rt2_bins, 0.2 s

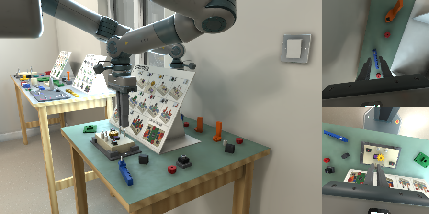R 364 -36 91, 0 -1 -100, 0 100 -1, 11. L 712 109 67, 0 -1 -100, -92 -39 0, 30. Base. Camera -1 -801 367, 55 80 -25, 83 -56 0

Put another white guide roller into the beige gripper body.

0 128 128 125 129 127 126 241 128 128 128 128 128 128 195 128 128 128
